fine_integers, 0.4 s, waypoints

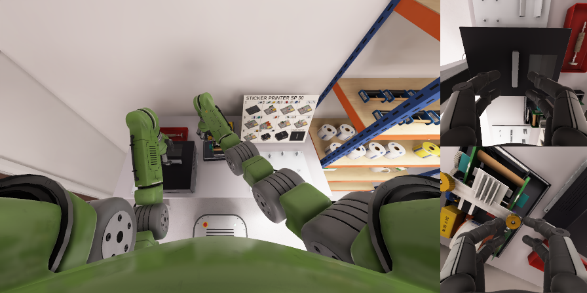R 585 72 113, 0 0 -100, -59 81 0, 33, tips 18 -24 147, 18 24 147, -18 24 146, -18 -23 146. L 409 253 202, 0 0 -100, 100 0 0, 46, tips 18 31 147, 18 -31 147, -18 -31 146, -18 31 147. Base. Head 0 60. Camera 101 2 827, 50 0 -87, 0 -100 0
58488,7231,11273,9716,-29875,5,3258,1834,-2423,14657,1842,2435,14689,-1842,2351,14632,-1842,-2347,14626,40890,25323,20173,22155,22251,16,4602,1847,3097,14660,1842,-3105,14665,-1842,-3125,14644,-1842,3124,14659,0,0,0,16,10478

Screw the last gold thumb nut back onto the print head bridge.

57883,7752,11317,16309,-26842,-86,3235,1834,-2442,14660,1842,2470,14689,-1842,2361,14627,-1842,-2358,14620,40868,25316,20185,22158,22254,31,4635,1848,3029,14650,1842,-3060,14602,-1842,-3159,14636,-1842,3156,14651,-9,9,1,11,10476
